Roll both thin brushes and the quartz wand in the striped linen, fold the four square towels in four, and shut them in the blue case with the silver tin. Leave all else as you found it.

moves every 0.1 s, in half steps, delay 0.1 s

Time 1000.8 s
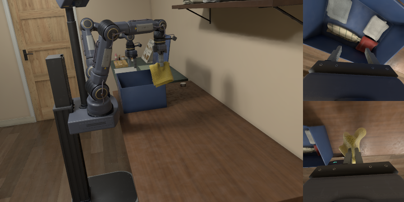C520 R509585646500600500521500402009e444524604 L456608762500600500554500416075e384523744

B500574500
B500573500
B499575500
B499573500
B500574500
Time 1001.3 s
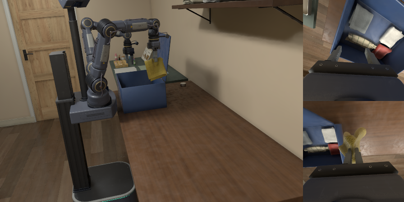C520 R501585684500600500522500402009e436524641 L448608800500600500554500416075e376523781

B500571500
B500570500
B500564500
B500559500
B499556500
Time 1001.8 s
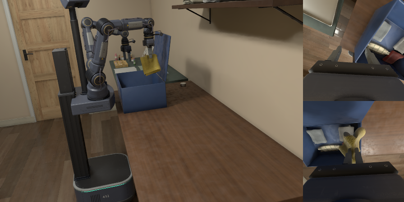C520 R493585720500600499522500402009e428524677 L440608836500600500554499416075e368523816

B499550500
B500542500
B500537500
B500529500
B500522500
